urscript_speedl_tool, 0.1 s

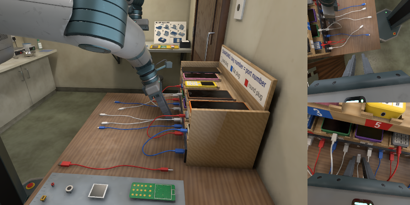R 60 396 669, 42 91 -2, -3 -1 -100, 26. L -92 207 945, -2 98 -21, -100 0 8, 24. Camera 416, 0 45 89, 100 0 0

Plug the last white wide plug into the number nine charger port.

speedl(in_tool([-0.007, 0.000, 0.008, 0.00, 0.00, 0.00]), a=5) # right
rq_move(202) # right
speedl(in_tool([0.000, 0.000, 0.000, 0.00, 0.00, 0.00]), a=5) # left
rq_move(207) # left
